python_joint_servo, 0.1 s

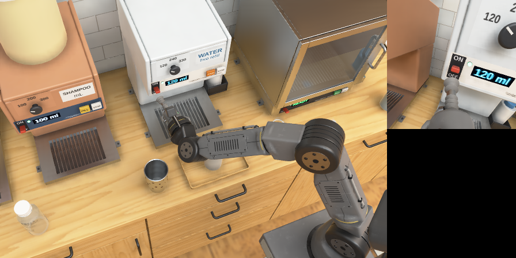R joints -28 30 19 102 43 -55 113, 607 361 298, 99 17 0, 15 -87 47, 40. Torso joints 533. Base. Camera -71 570 1319, 46 -22 -86, -37 -93 4
arm.servo_j([-0.484, 0.520, 0.334, 1.773, 0.753, -0.962, 1.964])
arm.gripper.move(0.040)
torso.move(0.533)
base.move(0.000, 0.000, 0.000)

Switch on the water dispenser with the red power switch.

arm.servo_j([-0.492, 0.462, 0.349, 1.864, 0.772, -1.001, 1.981])
